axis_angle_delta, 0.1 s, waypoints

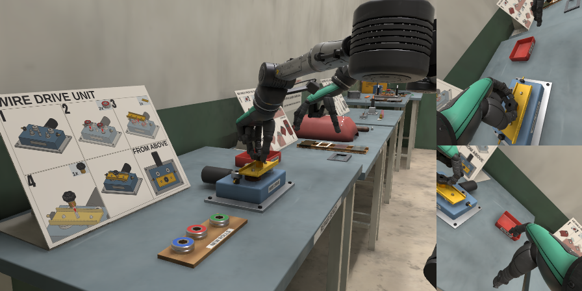R 492 -65 137, 0 0 -100, 98 22 0, 96, tips 15 -12 123, 24 105 124, 6 106 125, -10 40 67, -21 39 60. L 523 214 102, 0 0 -100, -84 55 0, 23, tips 15 -28 124, 24 -67 125, 5 -66 124, -10 -41 57, -21 -41 52. Base. Camera 57 1016 319, 58 -79 -20, -80 -59 0

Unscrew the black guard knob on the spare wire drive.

right position: 0.2 0.0 0.0; rotation: 0.03 -0.45 -0.89 0.2; thumb: 0.0 0.0 0.0; index: -0.1 0.0 0.0; ring: 0.0 -0.1 0.0; little: 0.1 0.0 0.1
left position: 0.2 -0.1 0.0; rotation: 0.00 0.00 1.00 21.0; gripper: 0.8; thumb: 0.3 -2.7 -1.0; index: -0.2 1.3 -0.4; middle: 0.0 1.2 -0.5; ring: 0.0 0.0 0.0; little: 0.0 -0.1 0.0
base: 0.0 0.0 0.0
